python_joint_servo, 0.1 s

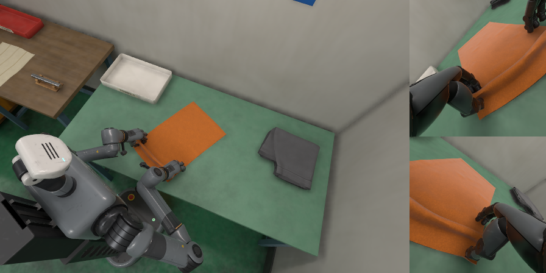R joints 16 55 -64 144 -1 -92 85, 382 -111 24, 0 1 -100, 99 -11 0, 70, tips 17 6 124, 28 91 125, 6 93 125, -17 94 121. L joints -15 28 -38 144 -7 -84 35, 377 130 25, -1 0 -100, -99 14 1, 19, tips 18 -36 120, 25 -67 123, 6 -75 123, -15 -76 121. Torso joints 605. Base. Camera 177 -403 1162, 38 24 -90, 65 -75 8
right.servo_j([0.275, 0.956, -1.110, 2.514, -0.015, -1.607, 1.479])
right.gripper.move(0.070)
right.move_thumb(0.017, 0.006, 0.124)
right.move_index(0.028, 0.091, 0.125)
right.move_middle(0.006, 0.093, 0.125)
right.move_ring(-0.017, 0.094, 0.121)
left.servo_j([-0.259, 0.497, -0.659, 2.510, -0.129, -1.467, 0.604])
left.gripper.move(0.019)
left.move_thumb(0.018, -0.036, 0.120)
left.move_index(0.025, -0.067, 0.123)
left.move_middle(0.006, -0.075, 0.123)
left.move_ring(-0.015, -0.076, 0.121)
torso.move(0.605)
base.move(0.000, 0.000, 0.000)

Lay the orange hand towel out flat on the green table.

right.servo_j([0.239, 0.926, -1.076, 2.513, -0.031, -1.621, 1.443])
right.gripper.move(0.053)
right.move_thumb(0.017, 0.013, 0.124)
right.move_index(0.027, 0.080, 0.125)
right.move_middle(0.006, 0.081, 0.125)
right.move_ring(-0.016, 0.083, 0.121)
left.servo_j([-0.263, 0.475, -0.654, 2.509, -0.137, -1.474, 0.583])
left.gripper.move(0.001)
left.move_thumb(0.019, -0.044, 0.118)
left.move_index(0.025, -0.059, 0.122)
left.move_middle(0.006, -0.066, 0.122)
left.move_ring(-0.014, -0.066, 0.121)
